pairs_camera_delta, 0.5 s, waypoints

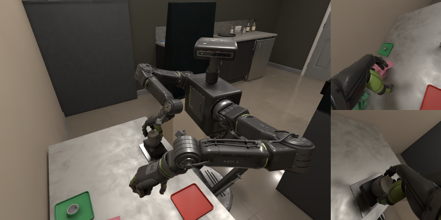R -62 133 915, 1 85 53, -88 -24 40, 66, tips 15 6 124, 24 87 126, 7 87 125, -10 40 66, -21 39 60. L -47 257 580, 1 85 53, 99 6 -10, 56, tips 15 -11 124, 24 -82 126, 6 -82 125, -10 -40 66, -21 -39 60. Base. Camera 1523, -1 -85 -53

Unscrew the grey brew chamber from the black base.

R: position x=+1 y=+0 z=+1 rotation rx=+0.8 ry=+52.0 rz=+32.4 grip=-10 thumb thumb_x=+0 thumb_y=+5 thumb_z=+0 index index_x=+0 index_y=-5 index_z=+0 middle middle_x=+0 middle_y=-5 middle_z=+0 ring ring_x=+0 ring_y=+0 ring_z=+0 little little_x=+0 little_y=+0 little_z=+0 | L: position x=+0 y=+0 z=+0 grip=+1 thumb thumb_x=+0 thumb_y=+0 thumb_z=+0 index index_x=+0 index_y=+0 index_z=+0 middle middle_x=+0 middle_y=+0 middle_z=+0 ring ring_x=+0 ring_y=+0 ring_z=+0 little little_x=+0 little_y=+0 little_z=+0 | base forward=+0 left=+0 turn_left=+0.0
